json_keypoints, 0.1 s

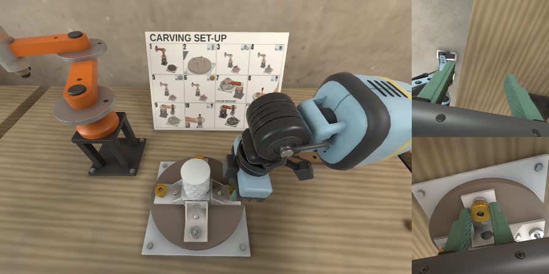R 380 -65 84, 0 15 -99, -100 0 0, 26. L 261 480 206, 1 1 -100, 100 -2 1, 68. Base. Head 0 50. Camera 209 0 470, 64 0 -77, 0 -100 0
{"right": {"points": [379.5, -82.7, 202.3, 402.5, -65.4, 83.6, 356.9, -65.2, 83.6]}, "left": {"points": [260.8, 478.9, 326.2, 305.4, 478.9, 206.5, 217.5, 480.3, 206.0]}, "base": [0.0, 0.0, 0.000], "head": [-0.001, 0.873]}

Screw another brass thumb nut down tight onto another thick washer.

{"right": {"points": [379.9, -83.6, 202.1, 388.6, -70.6, 82.8, 370.6, -61.9, 84.1]}, "left": {"points": [260.8, 478.8, 326.7, 305.5, 478.9, 207.0, 217.6, 480.3, 206.5]}, "head": [0.001, 0.873]}
